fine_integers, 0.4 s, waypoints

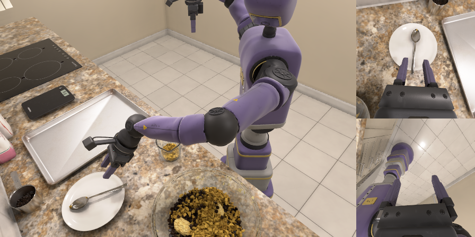R 267 -292 295, 0 0 -100, 0 -100 0, 68. L 520 327 138, 62 28 -73, 42 -91 0, 32. Camera 247 688 697, 9 -71 -70, -100 -6 -7
26723,-29203,29530,-31407,-7,16,6800,51982,32678,13807,-27215,-6016,-10711,3158

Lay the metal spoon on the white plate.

done
